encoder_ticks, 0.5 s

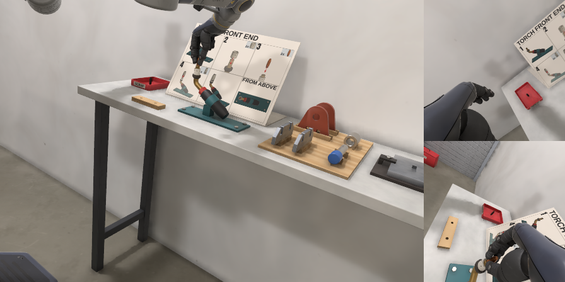R joints 51 84 -83 47 121 -81 -77, 588 -332 1051, 2 7 -100, 34 94 8, 1, tips 15 38 124, 24 53 125, 6 55 126, -10 41 61, -21 39 56. L joints -44 75 23 89 -45 -116 -6, 520 31 1239, 0 0 -100, -100 0 0, 96, tips 15 12 123, 21 -106 124, 4 -106 125, -13 -107 122, -28 -104 102. Torso joints 654. Base. Camera -280 -977 1211, 79 50 -36, 58 -80 15
2624,3004,1109,2581,3422,1132,1171,1,15,38,124,24,53,125,6,55,126,-10,41,61,-21,39,56,1548,2896,2305,3059,1537,733,1981,96,15,12,123,21,-106,124,4,-106,125,-13,-107,122,-28,-104,102,654,0,0,2048

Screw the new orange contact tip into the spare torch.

2729,3002,1067,2780,3353,1341,1452,0,15,44,122,23,52,124,6,51,124,-10,42,59,-21,40,54,1548,2893,2306,3060,1538,735,1981,96,15,12,123,21,-106,124,4,-106,125,-13,-107,122,-28,-104,102,656,0,0,2048
